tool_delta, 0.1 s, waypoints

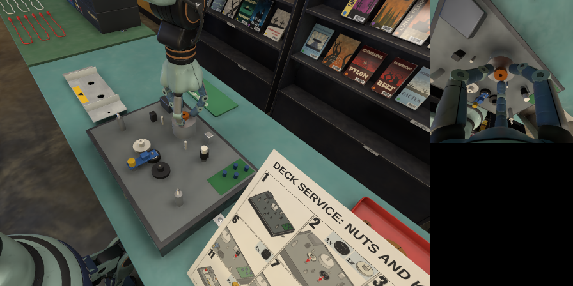R -54 384 435, 0 100 1, 79 0 -61, 32, tips 0 -24 146, 21 12 147, -21 12 147. Base. Camera 1295, 5 75 66, 100 -6 0

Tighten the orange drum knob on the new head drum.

R501500500500500423499t500500500i500500500m501500500 B500500500
